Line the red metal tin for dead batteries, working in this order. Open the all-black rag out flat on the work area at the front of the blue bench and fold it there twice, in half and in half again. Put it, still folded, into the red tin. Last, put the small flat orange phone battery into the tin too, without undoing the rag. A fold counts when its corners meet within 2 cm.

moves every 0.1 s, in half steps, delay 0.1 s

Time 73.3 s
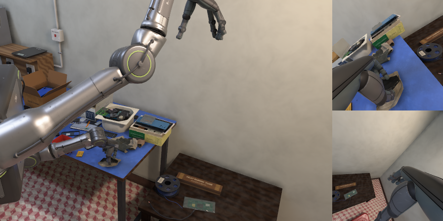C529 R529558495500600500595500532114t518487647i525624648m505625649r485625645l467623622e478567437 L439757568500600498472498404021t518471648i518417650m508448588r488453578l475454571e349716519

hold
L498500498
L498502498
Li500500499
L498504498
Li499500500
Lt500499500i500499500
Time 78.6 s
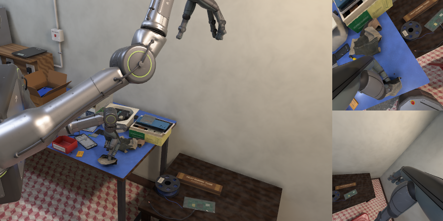C529 R529558495500600500595500532114t518487647i525624648m505625649r485625645l467623622e478567437 L438751563480579442475438425000t518452646i520435647m508446574r488449567l474450561e359703553

L506510506496500500500
L508512510
L508512512498500500500
L506510516498500500500
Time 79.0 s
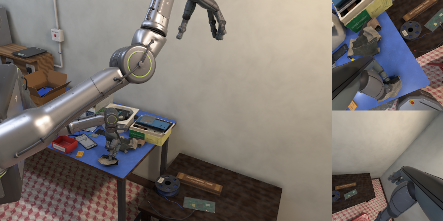C529 R530558495500600500595500532114t518487647i525624648m505625649r485625645l467623622e478567437 L439753564480578440475437427000t518452646i520435647m508446574r488449567l474450561e360702553

L506508516
L506506518
L506506518500500500500
L506506518
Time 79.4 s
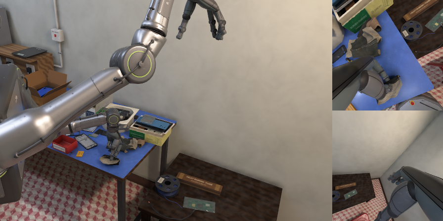C529 R529558495500600500595500532114t518487647i525624648m505625649r485625645l467623622e478567437 L440755567479577439475436427000t518452646i520435647m508446574r488449567l474450561e362701555

L506506516504500500500
L506504516506500498500
L506504514
L502502510504500498500
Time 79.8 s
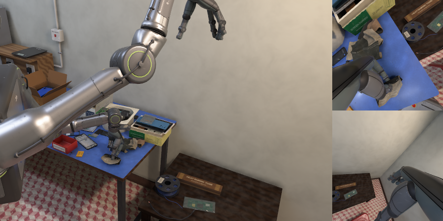C529 R530558495500600500595500532114t518487647i525624648m505625649r485625645l467623622e478567437 L442756571479578440475437427000t518452646i520435647m508446574r488449567l474450561e364701556

hold
hold
hold
hold
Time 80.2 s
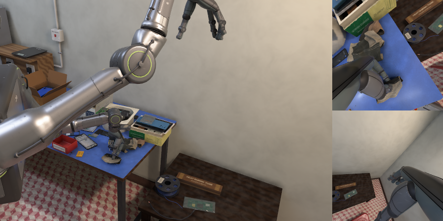C529 R530558495500600500595500532114t518487647i525624648m505625649r485625645l467623622e478567437 L442757572480579442475438426000t518452646i520435647m508446574r488449567l474450561e364700556

L500498498502500500500
L500498498512500496500
L498496496524500491500
L496496494532500489500
L496496494534500487500
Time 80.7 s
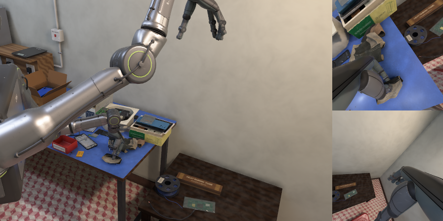C529 R530558495500600500595500532114t518487647i525624648m505625649r485625645l467623622e478567437 L442757573482584449473446421000t518452646i520435647m508446574r488449567l474450561e362702554

L498498492534500487500
L498498492536500487500
L498498492536500487500
L496498492534500489500
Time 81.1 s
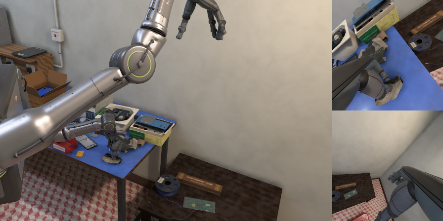C529 R529558495500600500595500532114t518487647i525624648m505625649r485625645l467623622e478567437 L442757573489594468469466411000t518452646i520435648m508446574r488449567l474450561e357707546

L496498494524500493500
hold
hold
hold
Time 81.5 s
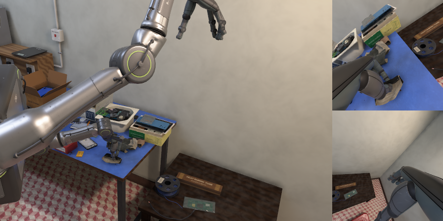C529 R529558495500600500595500532114t518487647i525624648m505625649r485625645l467623622e478567437 L442757573493598480468479407000t518452646i519435648m508446574r488449567l474450561e354711537

hold
hold
Lt503479491i504520491m500500501
Lt502492497i502509497m500502504r500501502l500500503
Lt500506501i499495501m499501507r500502508l502504506
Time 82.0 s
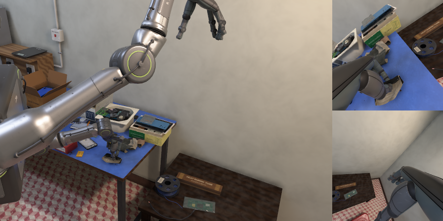C529 R529558495500600500595500532114t518487647i525624648m505625649r485625645l467623622e478567437 L442757573493598480468479408000t518452646i520435648m508446575r488449567l474450561e354711537

Lt498511502i496491502m499502510r500503510l501503509
Lt499512502i497489502m500500506
Li497491501m500500503r500500505l500500504
Lt500503500i498492501m500500503
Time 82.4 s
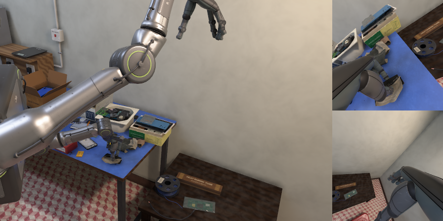C529 R530558495500600500595500532114t518487647i525624648m505625649r485625645l467623622e478567437 L442757573493598480468479408005t518461648i519430649m507448584r488452576l475453569e354711537

Li498493501m500500503
Lt500499500i498493501
L498500498m500500502
L498500498504500498500i498493501
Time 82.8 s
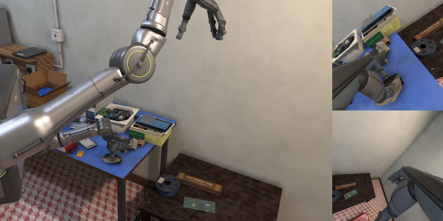C529 R529558495500600500595500532114t518487647i525624648m505625649r485625645l467623622e478567437 L442757573493598480468479408009t518464648i518426649m508448587r488452579l475453571e354711537

L498500500510500496500
L498500500516500494500
L500500502518500494500
L500500500518500494500
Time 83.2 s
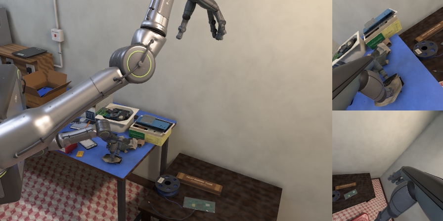C529 R529558495500600500595500532114t518487647i525624648m505625649r485625645l467623622e478567437 L442757573496599486468486406011t518464648i518422649m508448589r488452579l475453571e353712534

L500500502516500494500
L498500502516500494500i499500500
L500496502520500493500
L500494500524498491500i500502500
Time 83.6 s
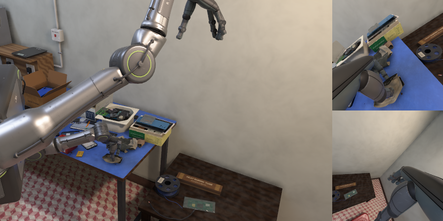C529 R530558495500600500595500532114t518487647i525624648m505625649r485625645l467623622e478567437 L443757575499600496467496406012t518464648i517421650m508448589r488452579l475453571e352714529

L498494496528498489500i500503500
L496494492532500489500i500503500
L496494490534500489500
L496494490534500489500
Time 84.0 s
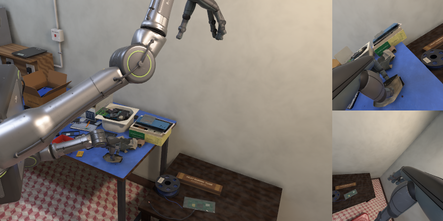C529 R529558495500600500595500532114t518487647i525624648m505625649r485625645l467623622e478567437 L443757575505599513468514406010t518464648i518423650m508448589r488452579l475453571e349716520

L496494490534500489500
L494496490532500489500
L496496488530500489500
L496496490524500491500
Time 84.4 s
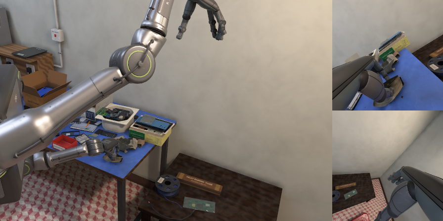C529 R530558495500600500595500532114t518487647i525624648m505625649r485625645l467623622e478567437 L443756575511594532470534411010t518464648i518424650m508448589r488452579l475453571e346718507

hold
hold
hold
hold
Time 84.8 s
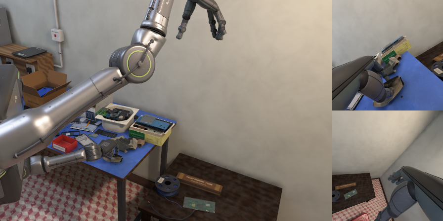C529 R529558495500600500595500532114t518487647i525624648m505625649r485625645l467623622e478567437 L443755574514591540471542414010t518464648i518424650m508448589r488452579l475453571e345719501

hold
L498498496510502496500t500499500i500502500
L496498494518506494500
L496500492524508493500
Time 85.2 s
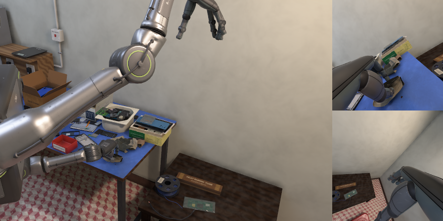C529 R530558495500600500595500532114t518487647i525624648m505625649r485625645l467623622e478567437 L443755574515589543470546416009t518463648i518425650m508448589r488452579l475453571e344719499

L496498492524510491500
L496500490524510491500
L496498492522512491500
L498498492516518492500
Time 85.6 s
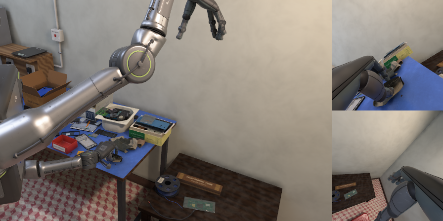C529 R529558495500600500595500532114t518487647i525624648m505625649r485625645l467623622e478567437 L443755574523581555468559426008t518463648i518426650m508448589r488452579l475453571e341718494

L496498494510526494500
L496498496506530496500
L496498498504534496500
L498498496504534496500
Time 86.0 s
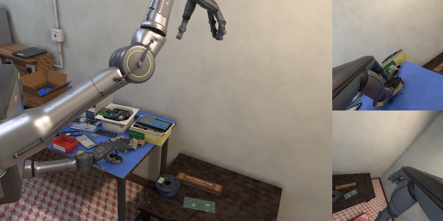C529 R529558495500600500595500532114t518487647i525624648m505625649r485625645l467623622e478567437 L443755573532577555460563434008t518463648i518426650m508448589r488452579l475453571e336718495

L498498498502536498500
L498498498502536498500
L498498498500536498500
L496498498500536498500
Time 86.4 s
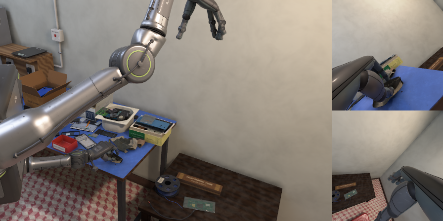C529 R529558495500600500595500532114t518487647i525624648m505625649r485625645l467623622e478567437 L443755573544576548448565445008t518462648i518426650m508448589r488452579l475453571e328716501

L498498500500536500500i500500499
L498498500500536502500
L500498500498534502500t500501500
L500498500498528502500
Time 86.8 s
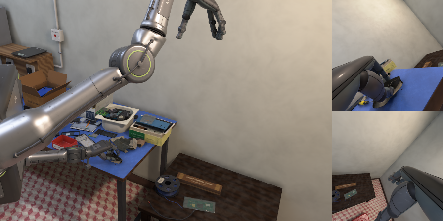C529 R529558495500600500595500532114t518487647i525624648m505625649r485625645l467623622e478567437 L444755572553577536436564458007t518462648i518426649m508448589r488452579l475453571e320713513

L500496500498522500500
L498496498498518502500t500502500
L498498498498516502500
L498498498500514502500
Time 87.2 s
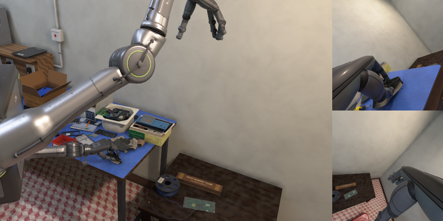C529 R530558495500600500595500532114t518487647i525624648m505625649r485625645l467623622e478567437 L444755572556577529431563465008t518463648i518426649m508448589r488452579l475453571e318711518

L500498500500512500500
L500498500500510500500
L500498500498510502500
L500498498498510502500
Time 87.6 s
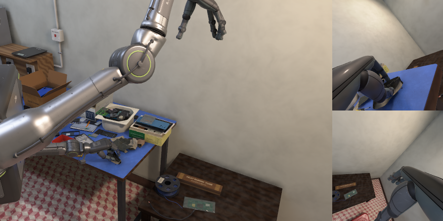C529 R529558495500600500595500532114t518487647i525624648m505625649r485625645l467623622e478567437 L444755572558578525428563470008t518463648i518426649m508448589r488452579l475453571e317710522

L500496498500510502500
L500496500500510502500t500496499i500504499m500500498r500500499l500500499
L502496500498514508500t501493498i501506498m500500496r500500496l501500497
L504496500496520514500
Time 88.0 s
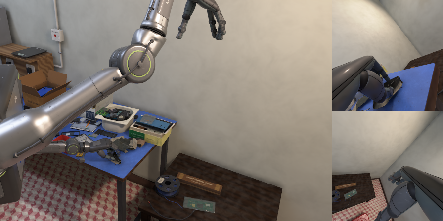C529 R529558495500600500595500532114t518487647i525624648m505625649r485625645l467623622e478567437 L444755572558579521425561474005t518461647i519428648m508448588r488452578l475453570e317709525

L506494498496526518500t500496499m500500496r500500496l501499497
L504494496495526520500i500501500m500500496r500500497l501499497
L502494496496518516500m500500496r500500497
Lm500500496r500499497l500500497
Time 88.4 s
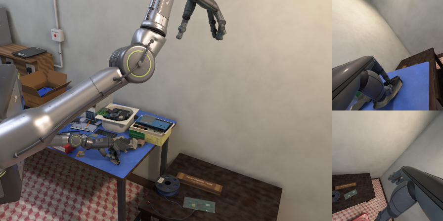C529 R530558495500600500595500532114t518487647i525624648m505625649r485625645l467623622e478567437 L445755571551585511416552484000t518456646i519433647m508448583r488452573l475452566e317706533

L500496498t500500501i500499501m500500496r500499497l500500497
Lt500502501i500498501l500499498
Li500497501m500500499l500499500
Lm500500502r499500501l500500502
Li499499501m500500504r500500503l500501503
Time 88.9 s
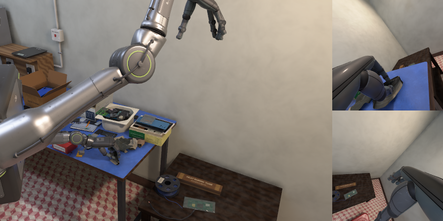C529 R529558495500600500595500532114t518487647i525624648m505625649r485625645l467623622e478567437 L445755571549587509415550485000t518457647i519431648m508448578r489451570l475452563e318705536

Lt500501501m500500504r500500503
Li499500500r500500502l500500502
Lt500502501i500498500m499500503r500500502l500500502
Lt500504500i500496500r500501503l501501503
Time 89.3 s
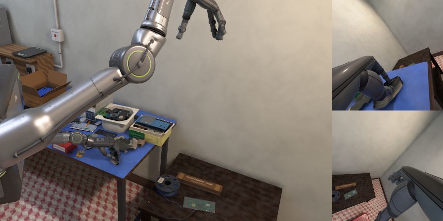C529 R530558495500600500595500532114t518487647i525624648m505625649r485625645l467623622e478567437 L445755571549587509415550485003t518459648i519429649m508448583r488451574l474452567e318705536

Lt500506500i500495500m500500503r500502504l501502503
Li499496500m500500503r500501503l501501503
Lr500500502l500500502
Lm500500502
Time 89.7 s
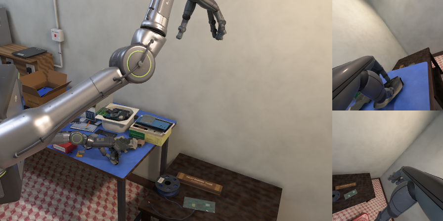C529 R530558495500600500595500532114t518487647i525624648m505625649r485625645l467623622e478567437 L445755571549587509415550485010t518464648i518425649m508448587r488453577l475454570e318705536

L504496496498498506500
L508494498498494510500r500500501
L510492500498494510500
L508492502
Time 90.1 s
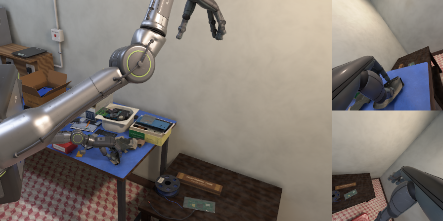C529 R529558495500600500595500532114t518487647i525624648m505625649r485625645l467623622e478567437 L446755571546588509413547483011t518465648i518424649m508448588r488452578l475454571e319706536

hold
L502494498500500502500
L500488496498500506500
L500482498498500510500
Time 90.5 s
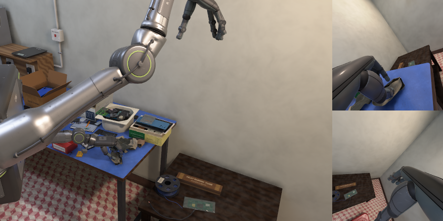C529 R530558495500600500595500532114t518487647i525624648m505625649r485625645l467623622e478567437 L446754572544589509413545481011t518465648i518424649m508448588r488452579l475454571e320706537

L502476500
L504476500
L508482500500500502500
L512490500500500502500
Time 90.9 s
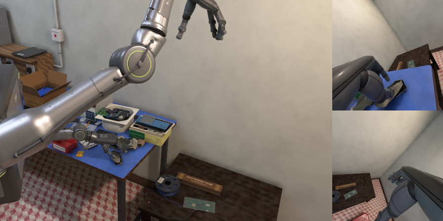C529 R530558495500600500595500532114t518487647i525624648m505625649r485625645l467623622e478567437 L447751572540591508411541481011t518465648i518424649m508448588r488452579l475454571e321705539

L516500500500500506500
L516510500498500512500
L516516500498500516500
L516516502498500516500
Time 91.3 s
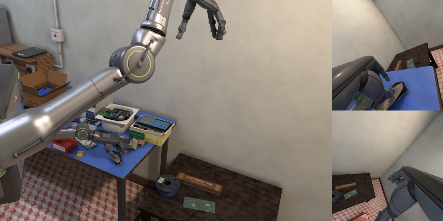C529 R529558495500600500595500532114t518487647i525624648m505625649r485625645l467623622e478567437 L449752572536593507409537481011t518465648i518424649m508448588r488452579l475454571e324705540

L512516502498500516500
L510514500498500516500
L506510498498500514500
L504506498498500510500
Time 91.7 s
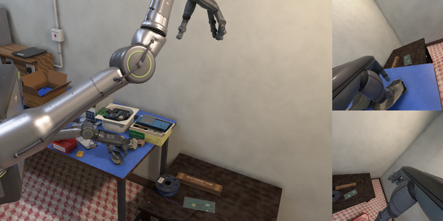C529 R530558495500600500595500532114t518487647i525624648m505625649r485625645l467623622e478567437 L451755573527596506406527480011t518465648i518424649m508448588r488452579l475454571e330706542

L502504498
hold
hold
hold
L500502498
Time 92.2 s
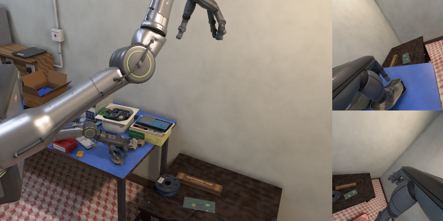C529 R529558495500600500595500532114t518487647i525624648m505625649r485625645l467623622e478567437 L452756573523597505405524480011t518464648i518424649m508448588r488452579l475454571e333707542

L500504498
L500506498
Lt500501501
L500506500
Lt500502501
L500508500t500503501
hold
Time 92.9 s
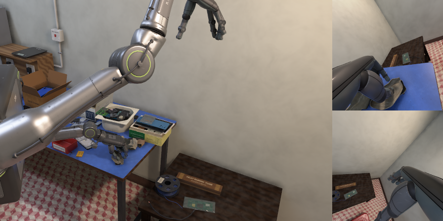C529 R529558495500600500595500532114t518487647i525624648m505625649r485625645l467623622e478567437 L452756573523597505405524480009t518463648i518424649m508448588r488452579l475454571e333707542

L500508498t500504501
hold
Lt500505501
hold
Lt500505501
Lt500505501
L500498498t500509501i500496500
Lt500514501i500493500
L498496498t501515500
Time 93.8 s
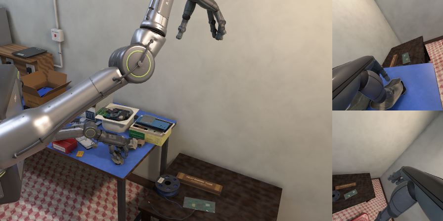C529 R529558495500600500595500532114t518487647i525624648m505625649r485625645l467623622e478567437 L452756573523597505405524480013t518465648i518422649m508448588r488452579l475454571e333707542

L496492498t501513500
L494488498t500510500
L496482498
L498478498t500502500
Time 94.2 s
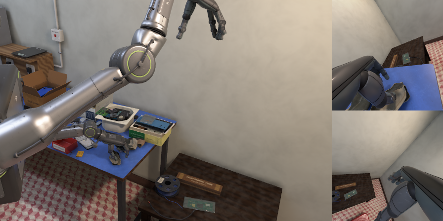C529 R529558495500600500595500532114t518487647i525624648m505625649r485625645l467623622e478567437 L452755573523597505405524480029t518479648i518417649m508448588r488452579l475454571e333706543

L500474498t500494500
L502474492500500504500t500492500
L502478482498500510500t500493500
L503484472498500518500
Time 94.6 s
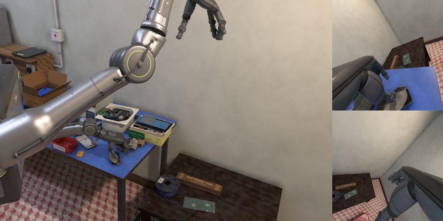C529 R529558495500600500595500532114t518487647i525624648m505625649r485625645l467623622e478567437 L452751572522597505405523480024t518474648i518417649m508448588r488452579l475454571e332706544

L505488466495500524500
L503492470495498522500
L503494480
hold
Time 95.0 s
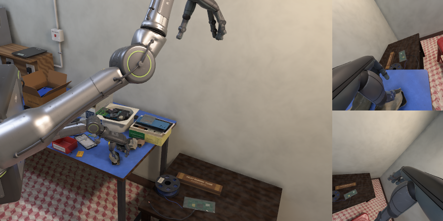C529 R530558495500600500595500532114t518487647i525624648m505625649r485625645l467623622e478567437 L452750568510599502403511479022t518472648i518417649m508448588r488452579l475454571e338707543

hold
hold
hold
L492498496502510498500i500501500
